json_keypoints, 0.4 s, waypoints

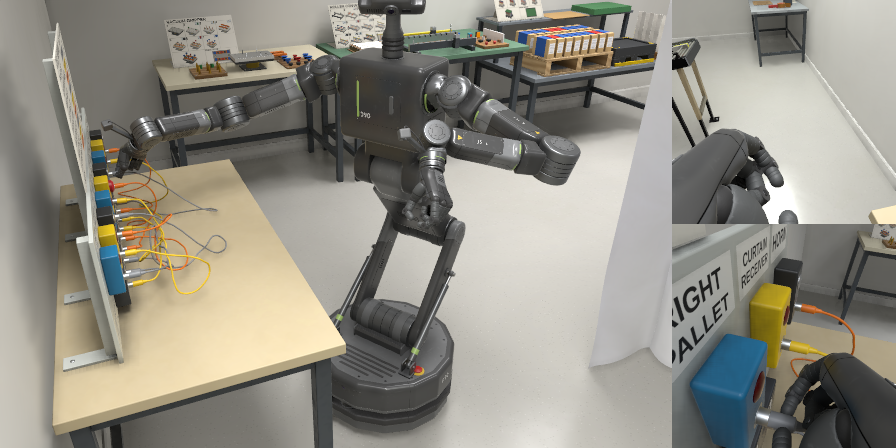R 565 -617 164, 40 -29 -87, -59 -80 -1, 3, tips 17 34 106, 19 59 108, 7 45 63, -10 43 55, -22 42 51. L 436 335 236, 51 -23 -83, -42 -91 -1, 12, tips 17 -28 106, 17 -66 108, 7 -44 74, -10 -40 66, -21 -39 60. Base. Camera 1466 893 880, -70 -53 -48, -60 80 -2
{"right": {"points": [516.6, -581.7, 268.0, 571.5, -607.3, 163.8, 557.9, -625.8, 163.7], "thumb": [17.1, 33.9, 106.3], "index": [19.2, 58.8, 107.8], "middle": [6.7, 44.9, 62.9], "ring": [-10.1, 43.5, 55.5], "little": [-21.8, 41.6, 50.8]}, "left": {"points": [374.8, 362.7, 334.7, 429.6, 320.1, 235.6, 443.1, 349.0, 235.7], "thumb": [17.2, -28.0, 106.4], "index": [17.4, -66.3, 107.9], "middle": [6.6, -43.5, 73.8], "ring": [-10.1, -40.3, 65.7], "little": [-21.0, -38.8, 59.9]}, "base": [0.0, 0.0, 0.000]}

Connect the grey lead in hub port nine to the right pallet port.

{"right": {"points": [506.4, -573.3, 290.0, 563.9, -595.7, 185.9, 545.2, -621.0, 185.8], "thumb": [16.5, 26.8, 107.4], "index": [18.6, 66.2, 107.2], "middle": [6.7, 44.9, 64.9], "ring": [-10.1, 42.5, 56.5], "little": [-21.8, 40.6, 51.8]}, "left": {"points": [375.3, 362.9, 334.4, 430.0, 320.0, 235.3, 443.7, 349.2, 235.4], "thumb": [16.6, -28.2, 106.3], "index": [17.4, -66.2, 107.9], "middle": [6.6, -43.6, 73.9], "ring": [-10.1, -40.2, 65.8], "little": [-20.7, -38.7, 59.8]}, "base": [-0.1, 0.0, 0.000]}
